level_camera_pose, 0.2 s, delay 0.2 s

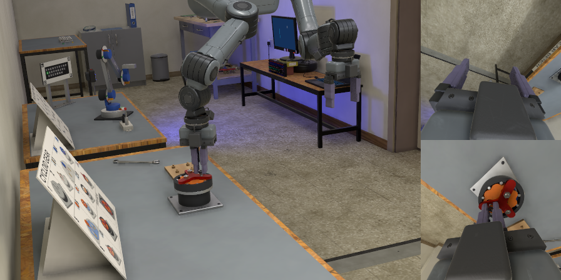R -63 532 1517, 0 100 1, -98 0 20, 12. L 376 408 1705, 0 100 0, -84 0 -54, 94. Base. Camera 1488, -2 28 96, 100 7 0
R484633629500600501402500520012 L594602676500600500416500446094 B500500500

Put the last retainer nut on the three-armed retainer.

R484634629500600501424500565000
